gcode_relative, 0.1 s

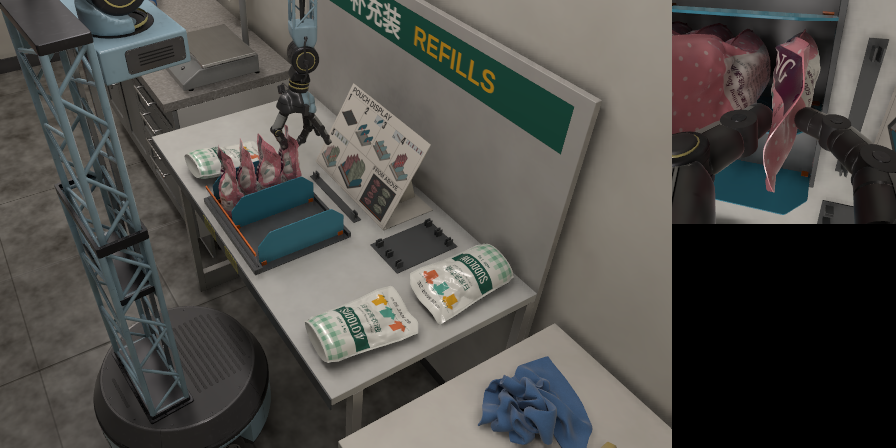R 498 -12 196, -20 -1 -98, 98 -9 -20, 17, tips 0 -21 176, 30 117 163, 0 19 178, -30 117 164. Camera -361 -1431 1301, 44 61 -66, 81 -59 0

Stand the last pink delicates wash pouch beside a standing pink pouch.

G91 G1 X0.5 Y0.1 Z13.1 A0.0 B0.0 C0.0 S23.7
M100 (thumb) 0.0 1.9 0.2
